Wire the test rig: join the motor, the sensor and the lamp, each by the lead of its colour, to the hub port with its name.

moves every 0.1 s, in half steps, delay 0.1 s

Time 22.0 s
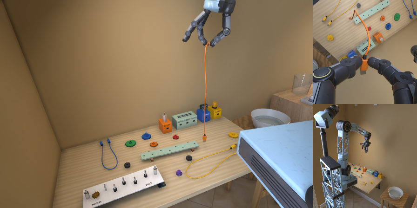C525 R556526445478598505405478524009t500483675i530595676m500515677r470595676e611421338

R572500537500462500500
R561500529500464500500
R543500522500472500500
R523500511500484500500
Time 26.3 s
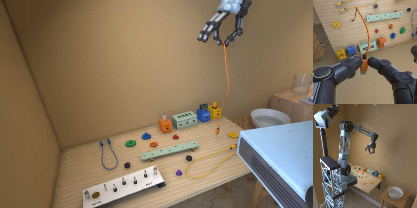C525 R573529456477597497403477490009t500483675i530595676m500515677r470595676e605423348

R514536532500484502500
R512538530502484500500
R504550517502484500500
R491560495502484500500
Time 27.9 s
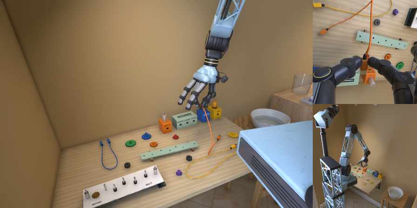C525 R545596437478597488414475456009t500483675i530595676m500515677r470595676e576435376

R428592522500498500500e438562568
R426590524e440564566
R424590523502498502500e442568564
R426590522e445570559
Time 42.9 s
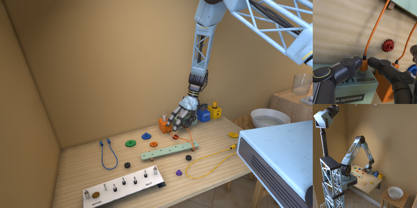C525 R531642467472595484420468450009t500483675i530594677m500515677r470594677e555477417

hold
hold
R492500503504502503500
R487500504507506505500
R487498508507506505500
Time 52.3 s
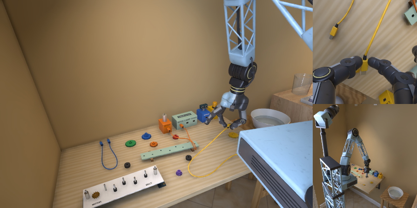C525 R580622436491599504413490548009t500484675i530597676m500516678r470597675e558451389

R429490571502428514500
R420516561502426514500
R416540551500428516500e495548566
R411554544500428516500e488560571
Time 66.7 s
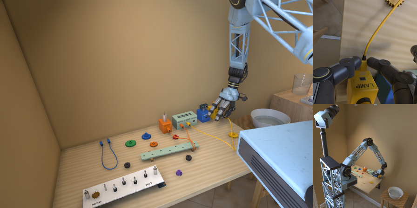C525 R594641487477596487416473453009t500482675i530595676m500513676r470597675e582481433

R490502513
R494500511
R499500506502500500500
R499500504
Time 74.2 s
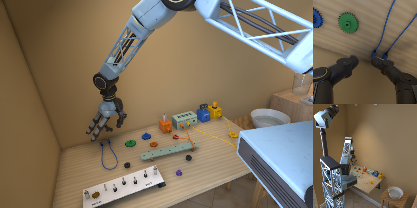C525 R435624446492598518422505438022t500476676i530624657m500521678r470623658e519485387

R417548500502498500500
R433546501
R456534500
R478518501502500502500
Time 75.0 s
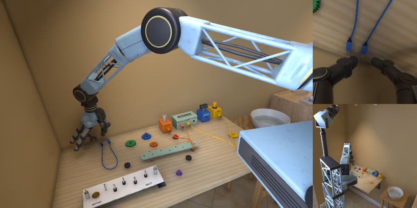C525 R414635446493598519422507438022t500476676i530624657m500521678r470623658e507508386

hold
R491518493503500494500t500504500m500497500
R480536485505500491500t500503499m500497499
R478548483506500489500t500510496i500496503m500485494r500499501
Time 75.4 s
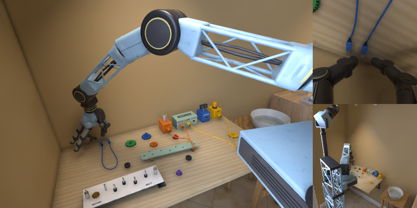C525 R413637445495598520422509438020t500477676i530624657m500520678r470623658e507510386

R485538492505500493500t500502500i500501500m500498500r500501498
R498528498t500504499i500500501m500495499r500501499
R504520501t500510497i500496503m500487495r500498501
R512516504500500500500t500500501i500500499m500502502r500503497
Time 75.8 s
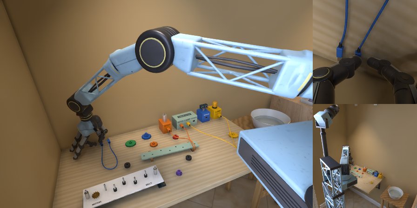C525 R411644444499597522423514438008t500482675i530625657m500514676r470621660e502520383

R515508508t500503499i500499500m500496499r500503497
R519508509t500494503i500508493m500509504r500506494
R521512511t500493504r500503497
R523514511495500503500t500491505i500505496
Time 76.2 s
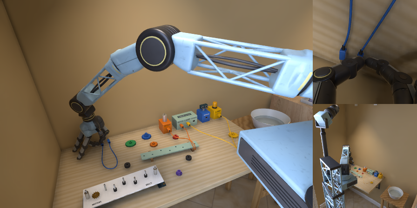C525 R413645445499597523423514438001t500487673i530621661m500512676r470619662e503520383

R521520511493500507500t500491504i500502498
R515510510490500513500t500495502r500503497
R511510508488500516500
R509506507485500518500
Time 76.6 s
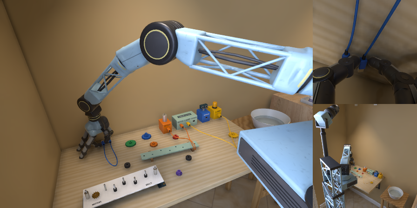C525 R417648447494598518422507438014t500478677i530624657m500516678r470616664e505517388

R511506508486500516500t500501500r500506495
R508508503490500511500
hold
Rt500499500m500499500r500505496
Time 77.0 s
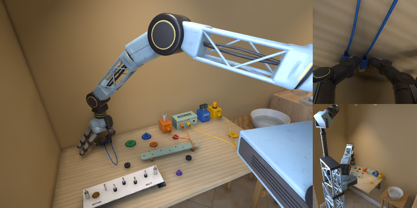C525 R418647447485598511422495437014t500481676i530625657m500517678r470618663e511513395

Rr500505496
Rr500505496
Rr500504496
Rm500497499
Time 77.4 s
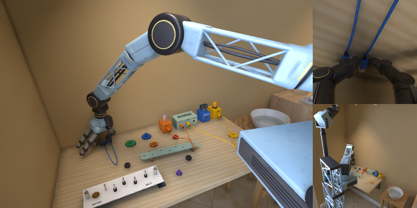C525 R418648448485598511422495437014t500481675i530625657m500518679r470622659e511512396

Rt500510497i500496503m500482493r500499500
Rt500519492i500493506m500469485r500493506
Rt500525488i500493506m500464479
Ri500492506m500466480r500492506
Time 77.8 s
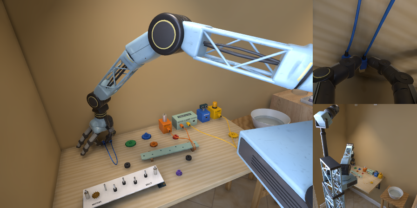C525 R418648448485598511422495437009t500482675i530620661m500514677r470620661e511512396

Ri500492506m500466481r500492506
Ri500492506r500492506
Ri500492505r500492505
Ri500492505r500492505
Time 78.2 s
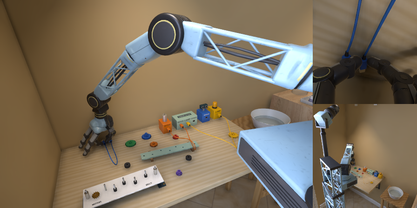C525 R418648448485598511422495437008t500483675i530611668m500514677r470611668e511512396

Ri500492505r500492505
R501498496i500492505r500492505
R501476494
R503444492
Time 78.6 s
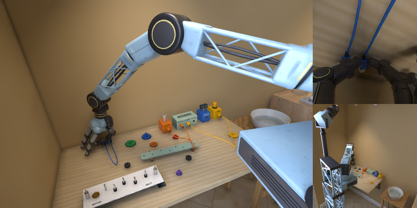C525 R418648447485598511422495437008t500483675i530602674m500514677r470601674e512512396

R509410493
R515388494
R521370495498498500500
R525354497e547398483
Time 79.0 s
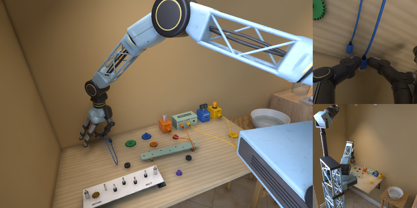C525 R420630446485598511422495437008t500483675i530599675m500514677r470599675e515500394

R528344500498496500500e551398481
R528342500498496502500
R524342501498494502500
R520342501498494500500
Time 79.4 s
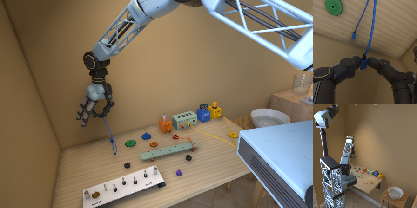C525 R425600446483598510424493435008t500483675i530599675m500514677r470599675e526480391

R512340500496494499500
R508342501496494499500
R504342503496492501500
R504342501498492502500
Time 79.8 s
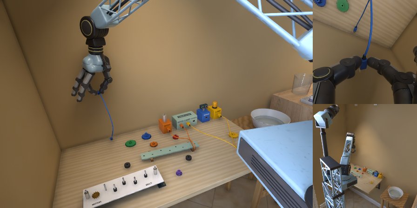C525 R427568446482598507427491432008t500483675i530599675m500514677r470599675e536466388

R502340500498492502500
R506342499498492502500e518476486
R516354500496492501500e518480488
R529372498496492501500e526474490
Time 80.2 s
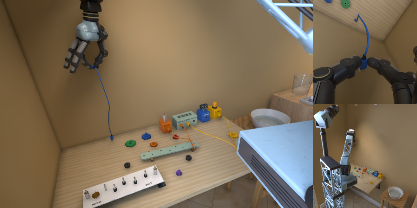C525 R428537446479598505431489428008t500483675i530599675m500514677r470599675e542459386

R546400490496492501500e540462490
R563428481498492502500e559448482
R582464463498492500500e577434469
R596486453498492500500e589428458
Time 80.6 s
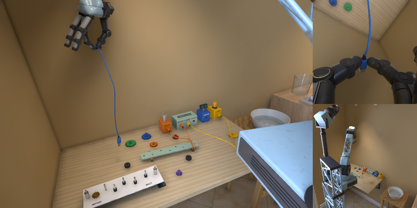C525 R438519443478597502436487425008t500483675i530599675m500514677r470599675e551451383

R609498445496492501500e598426447
R621498445496494501500
R631498448496494501500
R638498457496492499500
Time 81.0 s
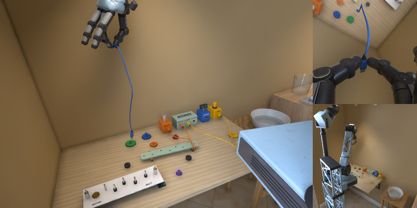C525 R460519432476597500439485422008t500483675i530599675m500514677r470599675e570436372

R640500470496492499500
R642498484496492499500
R643498490496492499500
R638498494496492499500
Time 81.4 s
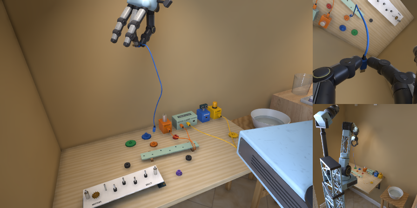C525 R488519427475597497444483419008t500483675i530599675m500514677r470599675e590426358

R630500494496492499500
R620500493496492499500
R610498496496494499500
R600498496496494499500
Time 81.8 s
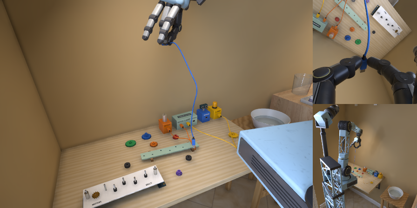C525 R513519425474596494449481416008t500483675i530599675m500514677r470599675e603422345

R585498498496494497500
R573500498496494497500
R561500499
R551500499
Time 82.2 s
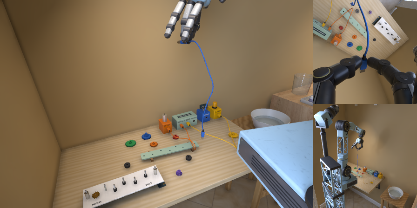C525 R530519424474596491452479415008t500483675i530599675m500514677r470599675e608421337

R539498497
R526498500
R516500500
hold
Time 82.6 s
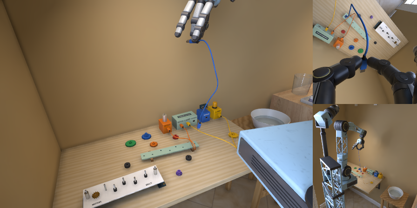C525 R537518424475596491452479415008t500483675i530599675m500514677r470599675e610421333

Rt500525488m500467482
hold
hold
hold
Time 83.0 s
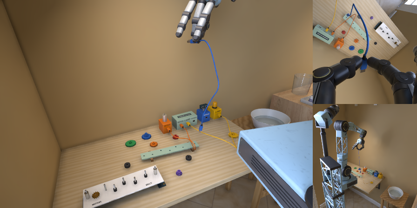C525 R537518424475596491452479415008t500483675i530599675m500514677r470599675e610421333

hold
hold
hold
hold
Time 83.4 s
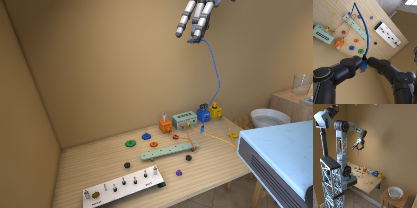C525 R537518424475596491452479415008t500483675i530599675m500514677r470599675e610421333

hold
hold
hold
hold
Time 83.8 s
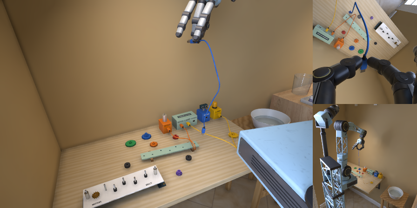C525 R537518424475596491452479415008t500483675i530599675m500514677r470599675e610421333

hold
hold
hold
hold
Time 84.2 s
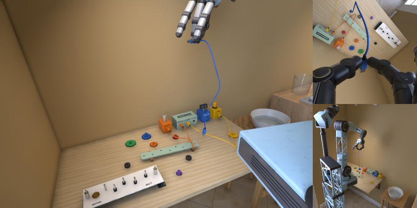C525 R537518424475596491452479415008t500483675i530599675m500514677r470599675e610421333

hold
hold
hold
hold
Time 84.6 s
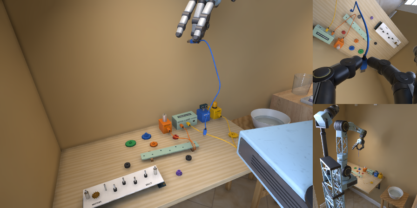C525 R537518424475596491452479415008t500483675i530599675m500514677r470599675e610421333

hold
hold
hold
hold
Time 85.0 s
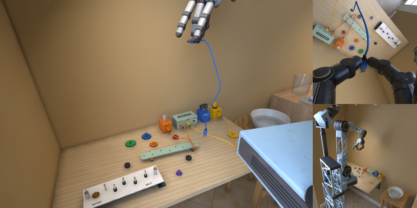C525 R537518424475596491452479415008t500483675i530599675m500514677r470599675e610421333

hold
hold
hold
hold
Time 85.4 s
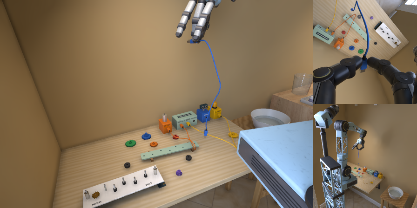C525 R537518424475596491452479415008t500483675i530599675m500514677r470599675e610421333

hold
hold
hold
hold
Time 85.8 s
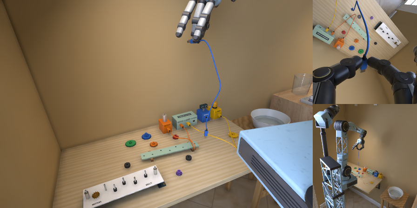C525 R537518424475596491452479415008t500483675i530599675m500514677r470599675e610421333

hold
hold
hold
hold
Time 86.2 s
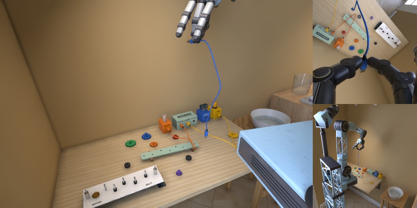C525 R537518424475596491452479415008t500483675i530599675m500514677r470599675e610421333

hold
hold
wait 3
R502524502
R501548504
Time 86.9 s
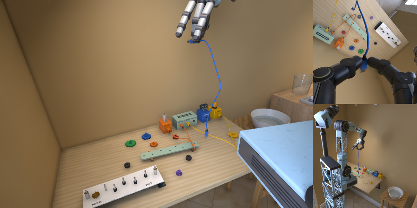C525 R537519424475596491452479415008t500483675i530599675m500514677r470599675e610421333

R503566507
R501566506
R503566505
R503566505
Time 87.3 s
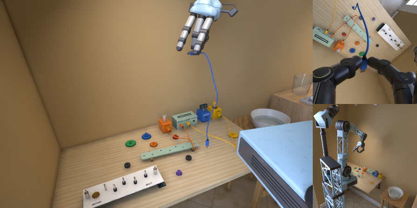C525 R538531425475596490452479415008t500483675i530599675m500514677r470599675e609421337

R503566505
R507568505
R527574508500504502500
R553584512500508502500
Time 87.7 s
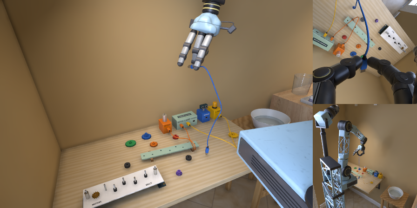C525 R539545426475596490452479415008t500483675i530599675m500514677r470599675e606422343

R577596513500510502500
R589604515498512502500
R592608517498514502500
R590608523498516502500
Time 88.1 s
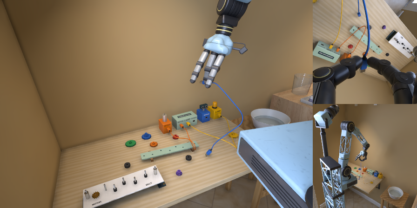C525 R553565428472596490446476419008t500483675i530599675m500514677r470599675e606423351

R581608530500516502500
R571608539500518502500
R557608551498520502500e498538613
R546606557498522502500
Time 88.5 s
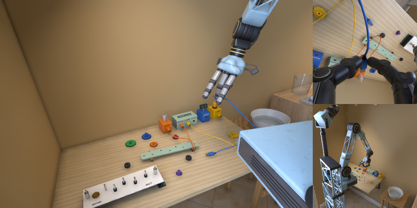C525 R569586435469595492438474426008t500483675i530599675m500514677r470599675e606427369

R533602565500522502500
R524596570500522502500
R518594571499522504500
R514592575499522504500
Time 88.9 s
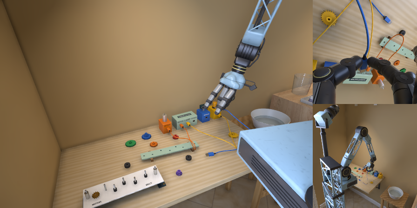C525 R575607448467594495428471437008t500483675i530599675m500514677r470599675e607438393

R514592575499522504500
R512590574499522504500e557580597
R508586572499520504500e576584588
R502578571501518504500e570580575
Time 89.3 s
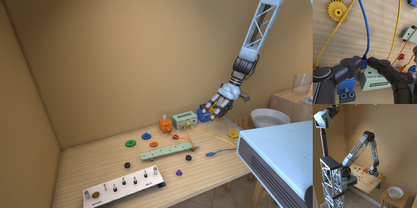C525 R578626462464593498420468449008t500483675i530599675m500514677r470599675e613453414

R495562562502512502500e538568558
R486550553502506502500e512554546
R483538546
R484534538
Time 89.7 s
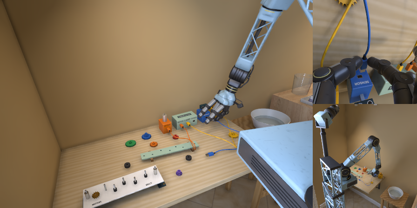C525 R577638474463593500417467455008t500483675i530599675m500514677r470599675e621467427

R488520525
hold
hold
hold
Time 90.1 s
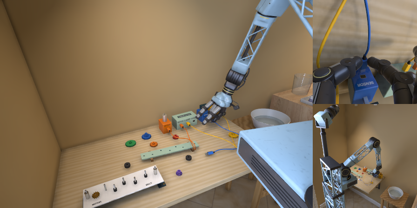C525 R575642478462593501417467454008t500483675i530599675m500514677r470599675e620473432

hold
hold
hold
hold
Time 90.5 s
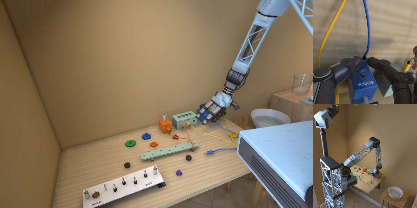C525 R575642478462593501417467454008t500483675i530599675m500514677r470599675e620473431

hold
hold
hold
hold
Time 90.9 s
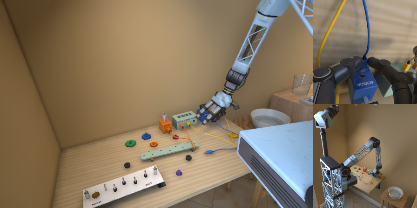C525 R575642478462593501417467454008t500483675i530599675m500514677r470599675e620473431

hold
hold
hold
hold
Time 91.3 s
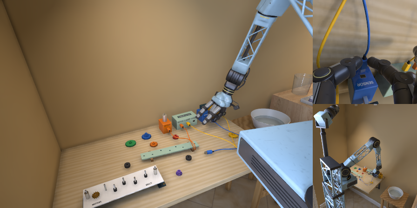C525 R575642478462593501417467454008t500483675i530599675m500514677r470599675e620473431

hold
R495498509504492501500
R489498519506486501500
R489500521506488501500
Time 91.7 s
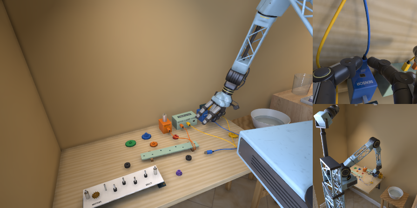C525 R574641479462593501419468451008t500483675i530599675m500514677r470599675e620473432

R492500513
R497500508
hold
R501500504t500519491m500470482
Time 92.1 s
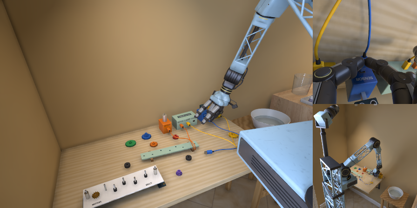C525 R573641482462592502421468448000t500490672i530599675m500510676r470599675e620474432

Rt500511495i500499500m500474486
Rt500506498i500497501m500482491r500498501
R501500504t500505498m500483491r500499500
R499500506t500508497i500497501m500479489
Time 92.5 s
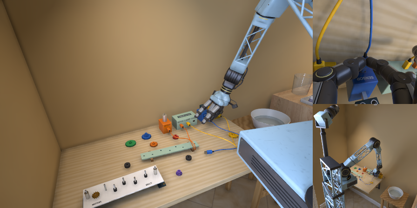C525 R573641482462592501421468448000t500490672i530597676m500510677r470598675e620474432

R497500506t500511496m500476487
R495500505t500513494i500498501m500472484r500498500
Rt500515493i500499500m500469482
Rt500516492m500467480r500497501
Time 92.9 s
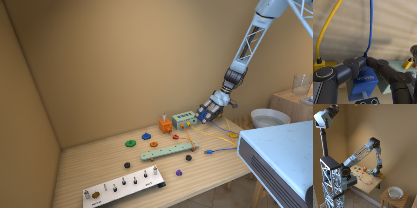C525 R573641482462592501421468448000t500491672i530595677m500511677r470596676e620474433

hold
hold
hold
R491500505502506500500
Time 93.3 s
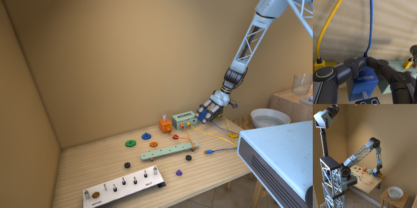C525 R573641482462592501421468448000t500491672i530594676m500510677r470594676e620474433

R489500505502510500500
R484500510
R484500516
R483500522502500502500
